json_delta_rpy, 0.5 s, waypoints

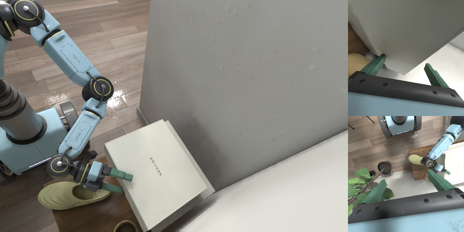R 422 -16 1169, 0 0 -100, 0 100 0, 110. L 626 285 797, 66 71 -24, 0 31 95, 104. Camera 766 220 1531, -33 43 -84, 54 82 20

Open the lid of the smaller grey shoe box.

{"right": {"position": {"x": -0.2, "y": 0.0, "z": 0.1}}, "left": {"position": {"x": 0.1, "y": 3.5, "z": 93.3}, "rotation": {"roll": 0.1, "pitch": 0.2, "yaw": 1.3}}}
